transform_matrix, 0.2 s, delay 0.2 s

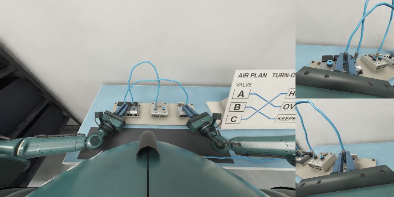R 425 -203 72, 91 41 -7, 41 -91 0, 10. L 432 123 72, 90 -44 -4, -44 -90 0, 10. Base. Head 0 48. Camera 109 0 497, 67 0 -74, 0 -100 0
right matrix: 0.062 0.411 0.910 0.425 0.023 -0.912 0.410 -0.203 0.998 -0.004 -0.066 0.072; gripper: 0.010
left matrix: 0.038 -0.444 0.895 0.432 -0.018 -0.896 -0.443 0.123 0.999 0.001 -0.042 0.072; gripper: 0.010
base: 0.000 0.000 0.000
head: 0.001 0.838

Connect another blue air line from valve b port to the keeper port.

right matrix: 0.051 0.405 0.913 0.424 0.023 -0.914 0.404 -0.204 0.998 0.001 -0.056 0.078; gripper: 0.000
left matrix: 0.044 -0.443 0.895 0.431 -0.021 -0.896 -0.443 0.123 0.999 0.001 -0.049 0.070; gripper: 0.000
